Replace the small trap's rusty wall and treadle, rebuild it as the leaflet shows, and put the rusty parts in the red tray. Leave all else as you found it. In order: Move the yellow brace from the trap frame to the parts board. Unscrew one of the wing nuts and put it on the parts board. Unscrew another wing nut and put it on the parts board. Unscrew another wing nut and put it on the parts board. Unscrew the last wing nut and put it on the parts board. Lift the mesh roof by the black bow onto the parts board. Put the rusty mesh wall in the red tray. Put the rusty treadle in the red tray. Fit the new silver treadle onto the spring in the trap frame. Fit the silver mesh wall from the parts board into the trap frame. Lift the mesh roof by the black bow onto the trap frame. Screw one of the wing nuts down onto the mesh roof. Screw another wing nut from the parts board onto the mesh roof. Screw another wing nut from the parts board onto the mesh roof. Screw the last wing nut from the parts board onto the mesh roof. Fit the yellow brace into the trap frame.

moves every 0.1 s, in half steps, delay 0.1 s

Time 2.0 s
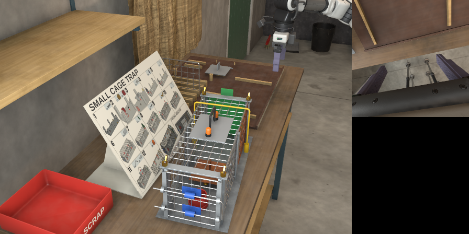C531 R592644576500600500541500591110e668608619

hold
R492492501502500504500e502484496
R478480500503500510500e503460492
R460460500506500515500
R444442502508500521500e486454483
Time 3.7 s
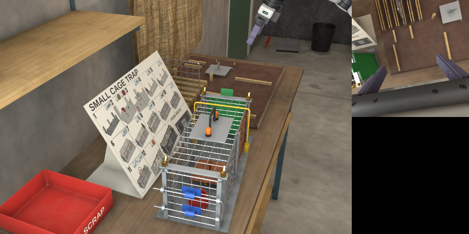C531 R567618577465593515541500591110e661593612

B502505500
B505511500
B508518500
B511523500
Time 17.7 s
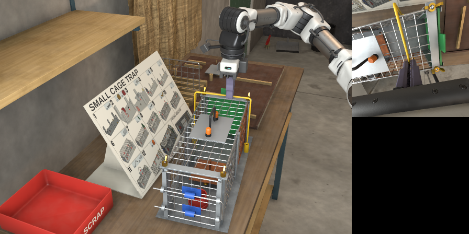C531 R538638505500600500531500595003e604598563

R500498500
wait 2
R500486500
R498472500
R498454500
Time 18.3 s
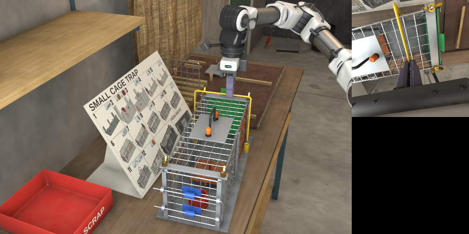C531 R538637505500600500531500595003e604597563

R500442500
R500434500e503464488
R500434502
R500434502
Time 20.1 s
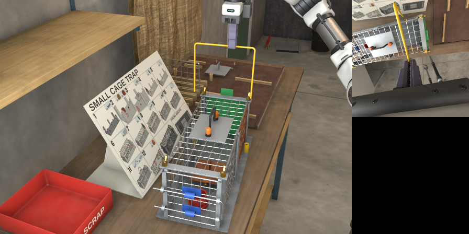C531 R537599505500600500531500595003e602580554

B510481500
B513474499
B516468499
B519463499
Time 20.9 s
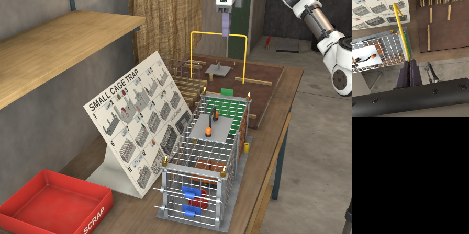C531 R536599533500600500531500595003e601580580

B518464500
B516469499
B513475499
B509483499
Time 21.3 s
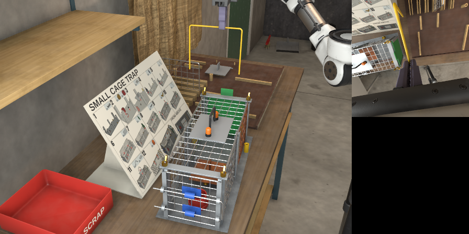C531 R535599550500600500531500595003e600580597

B505490500
hold
hold
hold
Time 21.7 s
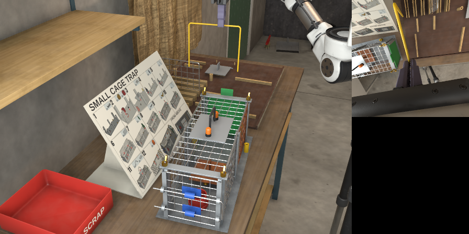C531 R535599554500600500531500595003e600580603

R498500518
R496500539500502500500
R493500563
R490502577500502500500
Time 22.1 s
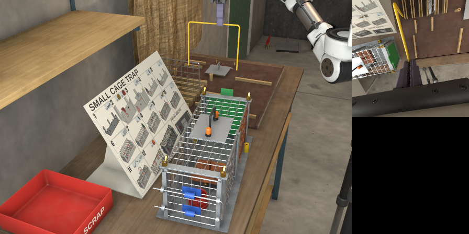C531 R534599558500600500532500595003e601581603

R489504588500504500500e528510517
R492506591e534502512
R492502589e531498509
R491500587500502502500
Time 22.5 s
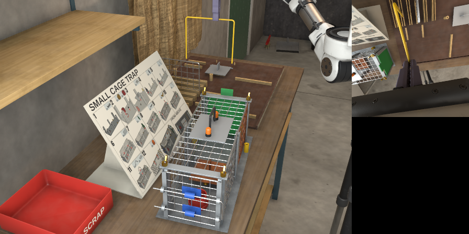C531 R533600576500600500534500594003e606583607

R489498588502504502500e519498504
R491502587502504500500e516496502
R492504589502504500500
R491510587e506504503
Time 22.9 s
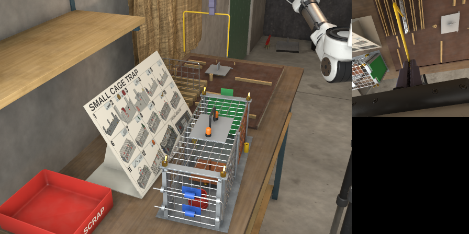C531 R531600594500600500536500593003e610583608

R489520582500502500500
R488532572500504500500
R484546560
R482556554
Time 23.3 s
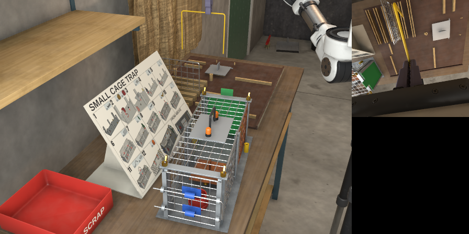C531 R529605610500600499538500593003e610586609

R481564550502502502500
R481568546502504502500
R484568540500504500500
R486560536
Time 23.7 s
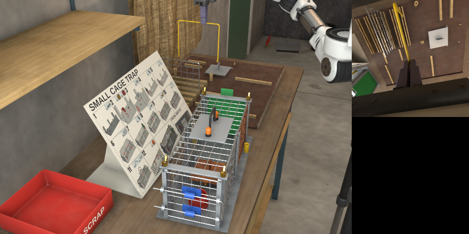C531 R525618621500600500540500592003e609593612

R489548527
R492534519
R497516510
hold
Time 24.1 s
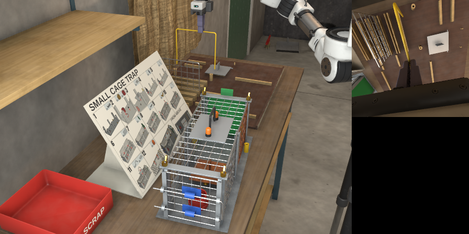C531 R523628626500600500540500592003e608598614

R500500500500502500500
hold
hold
R499504508
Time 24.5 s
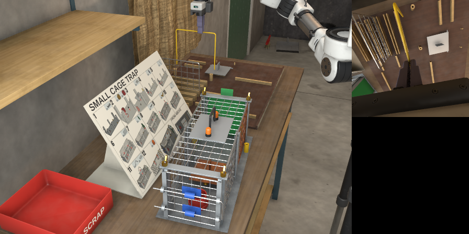C531 R523628626500600500541500591003e608598614

R498508516
R495516529
R494522535
R492526541502498502500
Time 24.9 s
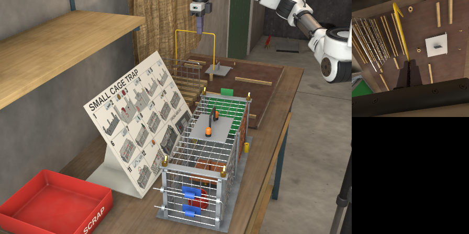C531 R523630630500600500541500591003e607599614

R492524539
R493524531
R496524523500500500500
R498522514
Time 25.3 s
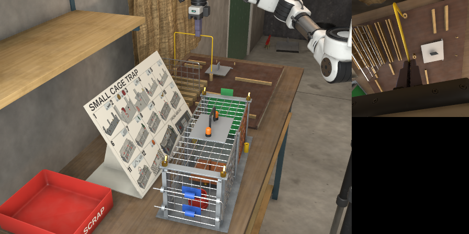C531 R521636637500600500540500592003e605602614

R499518506
hold
hold
hold
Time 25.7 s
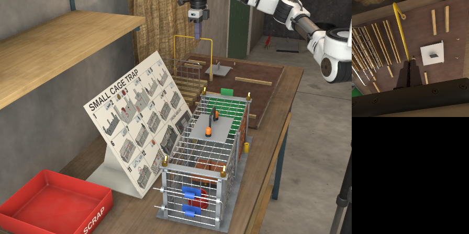C531 R521639638500600500540500592003e605604615

hold
hold
R500500502
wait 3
R500500500
R502502500
R502504500
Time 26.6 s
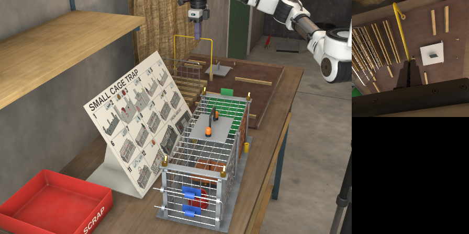C531 R521639639500600500540500592003e605604615

R502506502
R500506500
R502508500
R502508500
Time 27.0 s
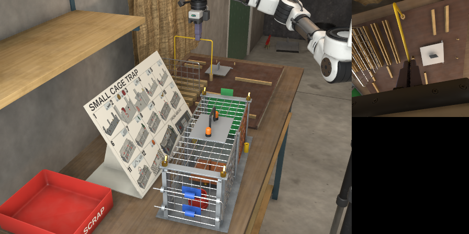C531 R521640639500600500540500592003e606605615

R502506500
R500506498
R500506498
R500506500
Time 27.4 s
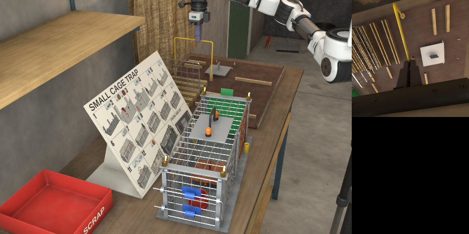C531 R522641639500600500540500592003e606605615

R500506502
R500506500
R500506500
R500506500
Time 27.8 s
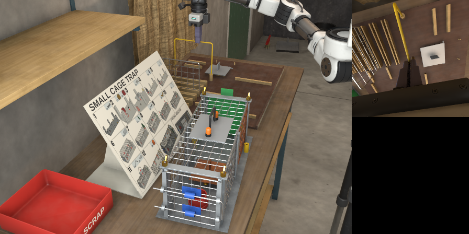C531 R522643639500600500540500592003e606606616

R500506500
R500506500
R500506500
R500506500
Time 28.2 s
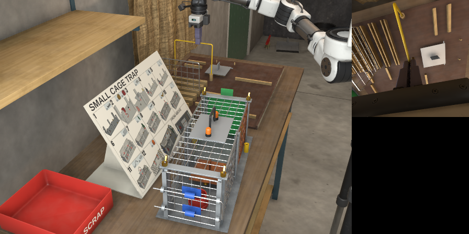C531 R522644639500600500540500592003e607607616

R500506498
R500506498
R500506500
R500506500
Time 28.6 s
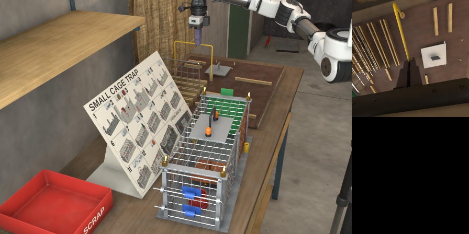C531 R521645638500600500540500592003e607607616

R500506500
R500506500
R500500500
hold
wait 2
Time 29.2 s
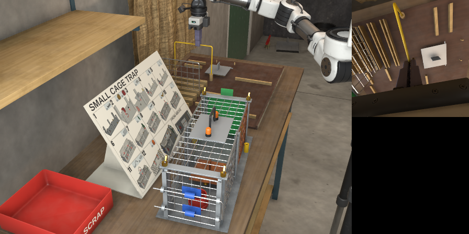C531 R521646639500600500540500592003e607608616

hold
hold
R500500502500500500521
hold
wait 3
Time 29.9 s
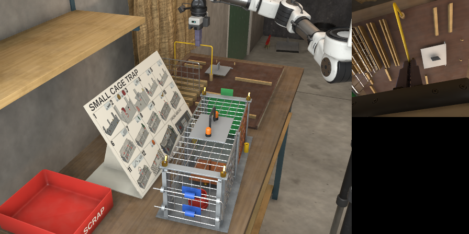C531 R521646639500600500540500592010e607608616

hold
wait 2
R500492500
R500482500
R500470500
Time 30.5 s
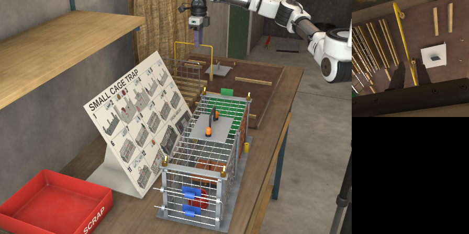C531 R521646639500600500540500592024e607608616

R498462500
R498458500
R500460500
R502468500
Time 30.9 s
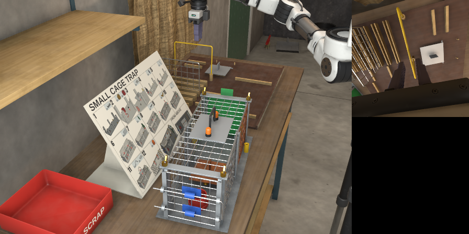C531 R521638639500600500540500592024e605604615

R502478500
hold
hold
R500500500
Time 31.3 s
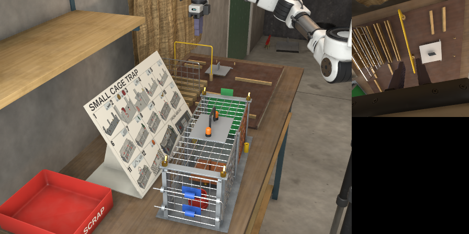C531 R522634639500600500540500592024e605601614

hold
R500500498500500500526
R501500490500506500500
R500500480500516500500
R501498468500526500500
R499498458500534500500
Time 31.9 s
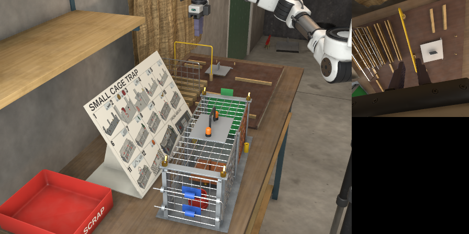C531 R522634637500600500544500590025e605601614

R501496452500538500500
R503496449498538500500
R501494452498536500500
R501496452500538498500
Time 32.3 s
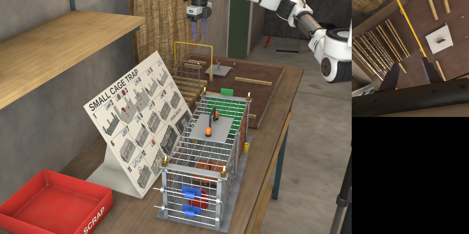C531 R522633627500600500565500576050e608600614

R499496450500538498500
R500498448500538500500
R501496450498536500500
R501496452498536500500
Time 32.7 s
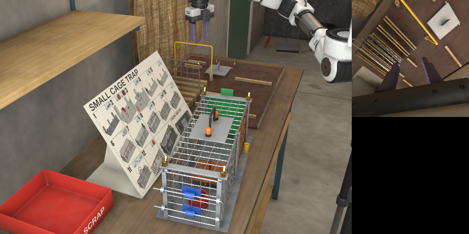C531 R522632617500600501583499556050e608598614

R501498452500538500500
R501498452500538500500
R501498452500538500500
R501496450498538500500
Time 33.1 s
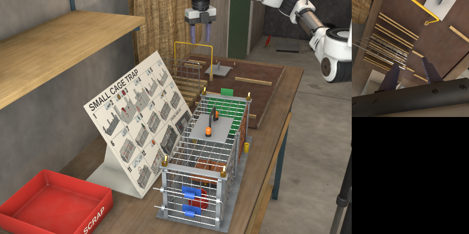C531 R522632607500600500595500532050e609596613

R503498449498538500500
R503498449500536500500
R501498450500536500500
R501498450500538500500
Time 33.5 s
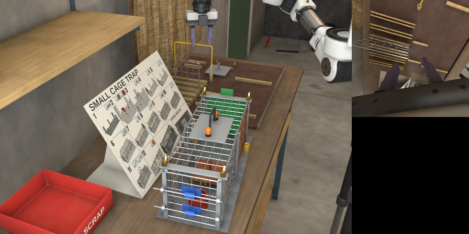C531 R522631597500600500600500505050e609593612

R501498452498538500500
R501498454498538500500
R499498452500538500500
R499500452500538500500
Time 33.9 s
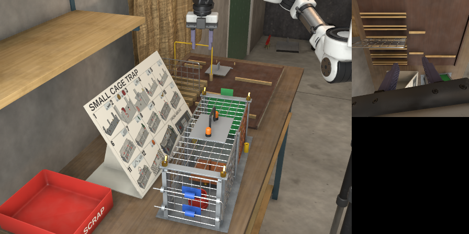C531 R522631587500600500598500479050e608589610

R501502452500536500500e487496493
R501502454500536500500e484508500
R501502452500538500500
R499504450498538500500
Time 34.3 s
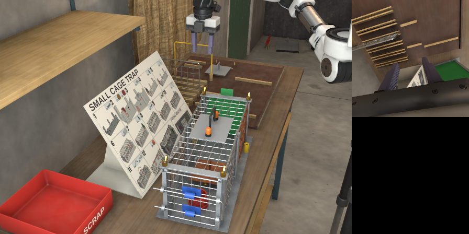C531 R522631577500600500589500454050e605588609

R499504452500538500500e481502494
R499504454500538500500e475514497
R499504454500538500500
R499504454500536500500e477506494
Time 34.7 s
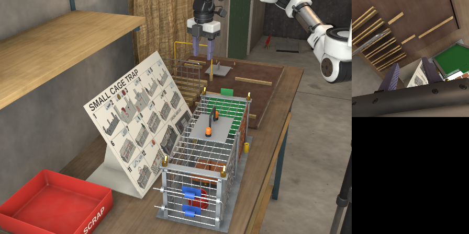C531 R521632567500600500573500431050e601588607

R499502454500536500500e473514495
R499504454498538500500
R499504454498538500500
R499502454500538500500e475498489
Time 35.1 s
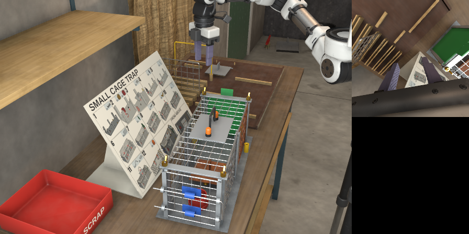C531 R521633558500600500552500415050e596589606

R499502454500538500500e467512492
R497504454500538500500
R499504454500536500500
R501504452500536500500e474498483
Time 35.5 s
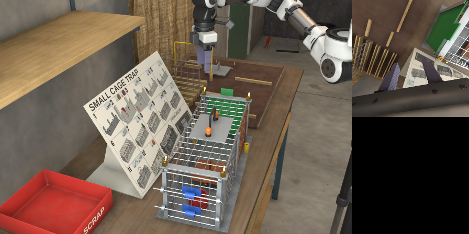C531 R521633548500600500527500404050e591589604

R499504452500538500500e466514488
R499506454500538500500
R499504454500538500500e470506485
R501504454500536500500e468514485
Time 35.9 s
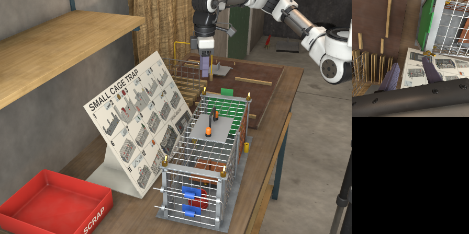C531 R520634539500600500501500400050e585589600

R499504458498534500500
R498504464500530500500
R499502472500524500500
R498500480500516500500
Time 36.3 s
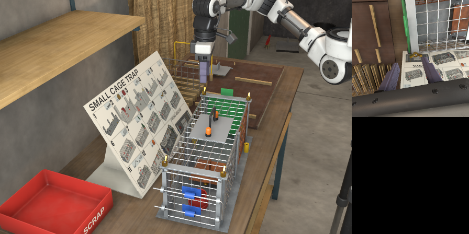C531 R520635530500600500477500403050e580589597

R499500490
R500500496500502500500
hold
hold
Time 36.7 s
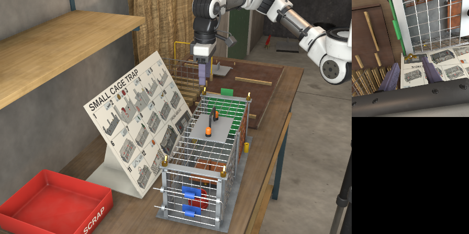C531 R520635527500600500470500405050e579588595

R500508502
R500516500
R500524500
R498528500
R498532502
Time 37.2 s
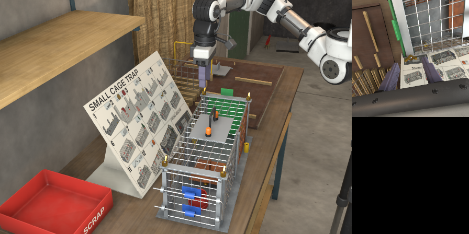C531 R520638527500600500470500405050e579589595

R498532502
R500526502
R500516500
R500508500
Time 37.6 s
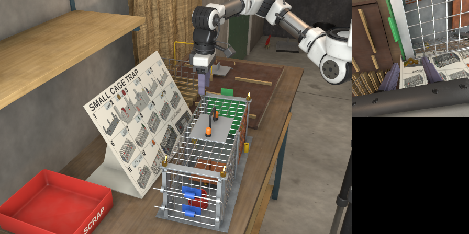C531 R520644528500600500470500405050e578591596

hold
hold
hold
R502500498500500500460
R502500498500500500460
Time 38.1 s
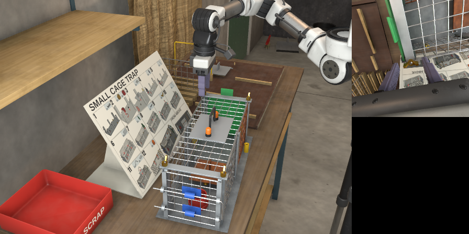C531 R520645528500600500470500405050e578592597

R502500498500500500460
hold
R500500500500500500460
R500500500500500500468
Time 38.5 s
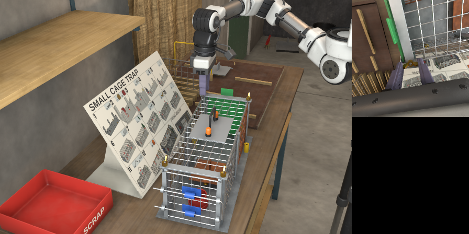C531 R520645527500600500470500405031e578592596

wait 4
R500500500500494500500
R500500500500488500500
R500500500500480500500
R500500500500474500500
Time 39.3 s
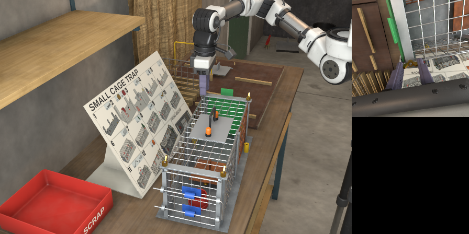C531 R520645527500600500473500404031e578592597

R498500498500470500500
R498500498500470500500
R498500498500470500500
R498500498500470500500e492518503
